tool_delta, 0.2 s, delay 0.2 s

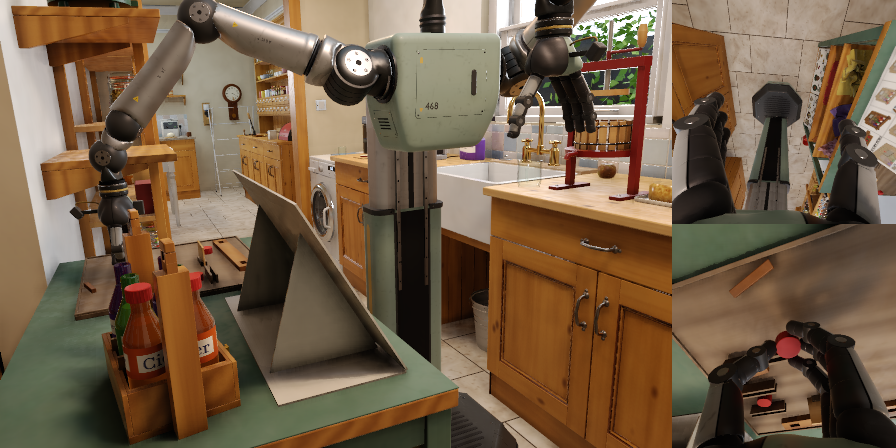R -497 316 1078, 1 100 -1, -22 1 98, 24, tips 0 -17 144, 23 12 147, 0 25 148, -23 11 147. L 372 52 887, 0 100 0, -93 0 -37, 126, tips 0 76 145, 23 -74 147, 0 -74 147, -23 -74 147. Base. Camera 1227, -1 23 97, 100 5 0

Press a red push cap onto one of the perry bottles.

R496439479500500500485t500507498i500500500m500484496r500500500 L500500500 B500500500
